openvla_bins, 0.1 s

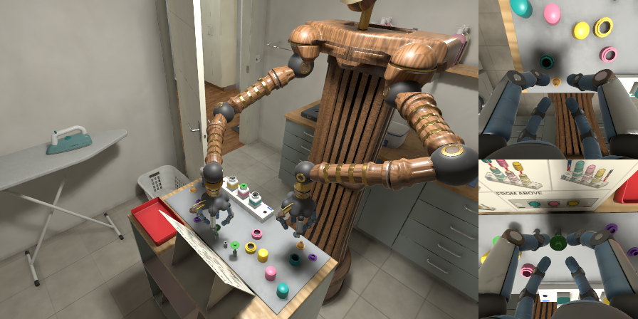R -107 282 1221, -1 82 57, 6 -57 82, 49, tips 0 -34 179, 34 0 179, 0 34 179, -35 0 179. L 232 279 1121, -2 82 57, -100 -4 3, 50, tips 0 35 179, 35 0 179, 0 -35 179, -35 0 179. Base. Camera 1058, 2 -82 -57

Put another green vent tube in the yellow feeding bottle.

128 134 133 128 128 128 64 128 128 128 128 128 128 128 128 128 128 128 128 128 128 128 128 128 128 66 128 128 128 128 128 128 128 128 128 128 128 128 128 128 128
